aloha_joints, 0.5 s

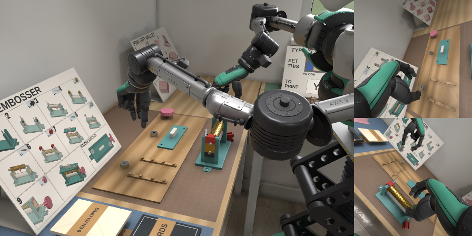R joints 113 54 -100 144 55 -81 90, 403 -85 899, 1 3 -100, 100 8 1, 33, tips 15 23 124, 24 70 125, 6 71 125, -10 41 66, -22 39 59. L joints 91 30 -70 73 89 -66 -21, 639 59 914, 0 0 -100, -50 87 0, 40, tips 15 -19 124, 23 -74 125, 6 -74 125, -10 -40 66, -21 -39 60. Torso joints 180. Base. Camera 459 859 1295, 9 -90 -42, -99 -10 1
[1.590, 0.521, -1.214, 1.274, 1.557, -1.160, -0.374, 0.42, 0.015, -0.019, 0.124, 0.023, -0.074, 0.125, 0.006, -0.074, 0.125, -0.010, -0.040, 0.066, -0.021, -0.039, 0.060, 1.969, 0.943, -1.744, 2.506, 0.960, -1.406, 1.571, 0.35, 0.015, 0.023, 0.124, 0.024, 0.070, 0.125, 0.006, 0.071, 0.125, -0.010, 0.041, 0.066, -0.022, 0.039, 0.059, 0.180, 0.000, 0.000, 0.000]

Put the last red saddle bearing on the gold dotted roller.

[1.592, 0.523, -1.213, 1.276, 1.557, -1.161, -0.373, 0.41, 0.015, -0.020, 0.124, 0.023, -0.074, 0.125, 0.006, -0.074, 0.125, -0.010, -0.040, 0.065, -0.021, -0.039, 0.060, 1.994, 0.799, -1.763, 2.484, 1.137, -1.855, 2.295, 0.35, 0.015, 0.022, 0.124, 0.024, 0.070, 0.125, 0.006, 0.071, 0.125, -0.010, 0.041, 0.065, -0.021, 0.039, 0.059, 0.180, 0.000, 0.000, 0.000]
